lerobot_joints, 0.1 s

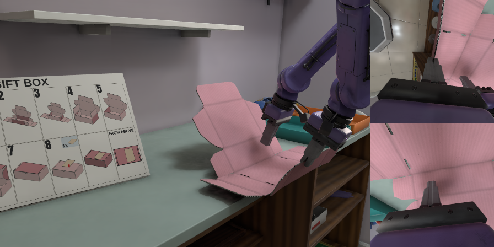R joints 141 -15 16 99 -9 -26 42, 561 -82 863, 34 0 -94, 1 100 1, 0. L joints 147 -3 46 129 -75 -41 36, 386 16 867, 42 -1 -91, 91 -2 42, 2. Torso joints 681. Base. Camera 50 878 1166, 64 -73 -23, -75 -67 2
{"right_j1.pos": 141.5, "right_j2.pos": -14.7, "right_j3.pos": 15.7, "right_j4.pos": 99.0, "right_j5.pos": -8.8, "right_j6.pos": -25.6, "right_j7.pos": 41.9, "right_grip.pos": 0, "left_j1.pos": 147.3, "left_j2.pos": -3.4, "left_j3.pos": 46.2, "left_j4.pos": 128.6, "left_j5.pos": -75.4, "left_j6.pos": -41.3, "left_j7.pos": 35.9, "left_grip.pos": 2, "t1.pos": 680.7, "forward.pos": 0.0, "left.pos": 0.0, "turn_left.pos": 0.0}

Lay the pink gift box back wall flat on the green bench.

{"right_j1.pos": 140.3, "right_j2.pos": -14.5, "right_j3.pos": 15.3, "right_j4.pos": 97.4, "right_j5.pos": -8.7, "right_j6.pos": -26.3, "right_j7.pos": 41.7, "right_grip.pos": 0, "left_j1.pos": 148.0, "left_j2.pos": -4.8, "left_j3.pos": 46.2, "left_j4.pos": 129.1, "left_j5.pos": -77.1, "left_j6.pos": -41.0, "left_j7.pos": 38.6, "left_grip.pos": 0, "t1.pos": 680.7, "forward.pos": 0.0, "left.pos": 0.0, "turn_left.pos": 0.0}
